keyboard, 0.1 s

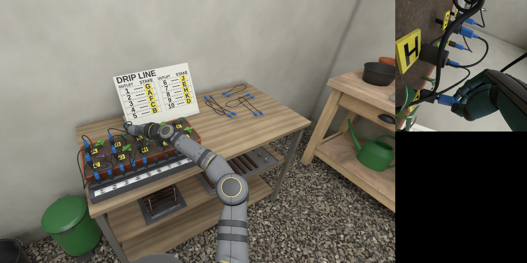R -279 548 707, -43 38 82, -90 -28 -34, 3, tips 11 32 104, 18 47 105, 3 47 104. Base. Camera 1544, 0 63 78, 100 0 0

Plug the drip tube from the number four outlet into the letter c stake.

> f2 w1 x2
